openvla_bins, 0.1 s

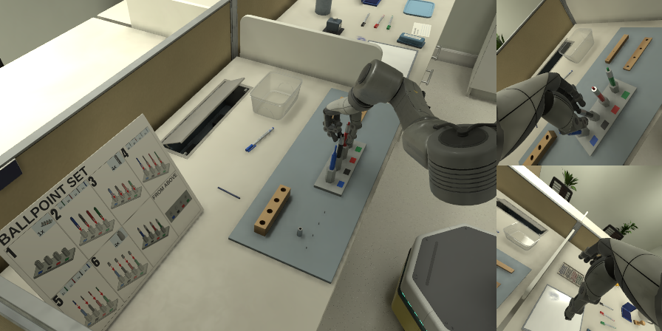R 475 -623 1309, 0 73 69, -89 -32 33, 104, tips 9 -10 133, 25 112 135, 7 113 135, -11 113 131. L 255 -75 1142, 11 80 59, 63 40 -66, 21, tips 15 -32 134, 25 -69 135, 6 -69 135, -11 -44 71. Base. Camera 865, 1 -73 -69

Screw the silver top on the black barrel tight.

128 128 128 128 128 128 255 128 128 128 128 128 128 128 128 128 128 128 128 128 128 128 128 97 98 52 128 128 128 128 128 128 128 128 128 128 128 128 128 128 128
